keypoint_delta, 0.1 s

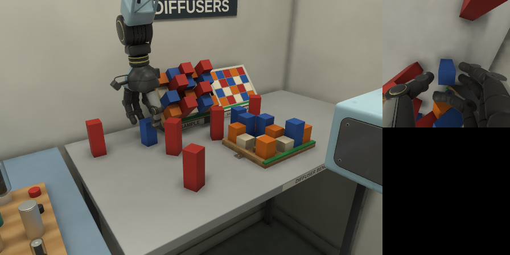R -149 335 848, 4 100 6, -66 -2 75, 57, tips 0 -41 176, 30 37 178, 0 39 178, -30 -17 149. Base. Camera 1286, -1 40 92, 100 2 0

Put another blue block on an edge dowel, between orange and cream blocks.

R500502499497501505503501498t500500500i500499500m500500500r500500499 B500500500
